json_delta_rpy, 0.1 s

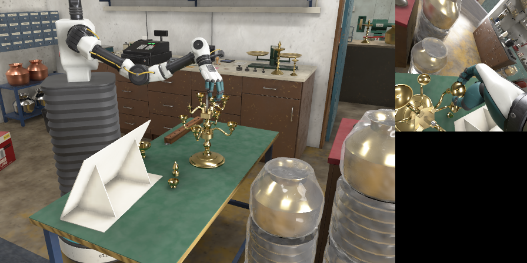R 571 -532 347, -5 -1 -100, 32 -95 -1, 38, tips 16 19 124, 23 72 125, 7 72 125, -10 43 56, -22 42 51. Base. Camera 199 -1879 740, 20 91 -37, 98 -22 -1

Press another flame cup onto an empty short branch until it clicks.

{"arm": {"position": {"x": 1.0, "y": -0.5, "z": -5.4}, "rotation": {"roll": 0.1, "pitch": 0.0, "yaw": 0.0}, "grip": 0.24}}
